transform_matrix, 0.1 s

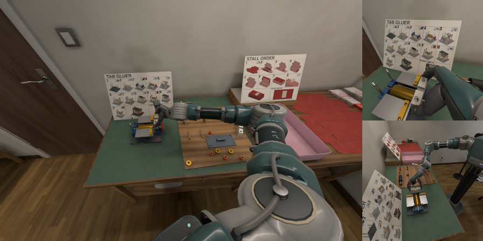R 605 -163 116, 26 53 -81, 91 -42 1, 76, tips 16 2 124, 23 93 126, 7 93 125, -10 43 56, -22 42 51. Base. Head -30 47. Camera 122 -45 621, 59 -34 -73, -50 -86 0
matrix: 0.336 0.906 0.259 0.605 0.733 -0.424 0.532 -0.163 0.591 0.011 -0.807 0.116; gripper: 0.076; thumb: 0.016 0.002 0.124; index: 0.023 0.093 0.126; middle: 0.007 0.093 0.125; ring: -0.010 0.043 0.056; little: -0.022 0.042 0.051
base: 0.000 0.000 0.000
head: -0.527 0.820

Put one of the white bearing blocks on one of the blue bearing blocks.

matrix: 0.345 0.906 0.247 0.605 0.746 -0.424 0.513 -0.163 0.569 0.008 -0.822 0.100; gripper: 0.061; thumb: 0.015 0.012 0.124; index: 0.023 0.088 0.126; middle: 0.006 0.087 0.125; ring: -0.010 0.042 0.056; little: -0.021 0.041 0.052
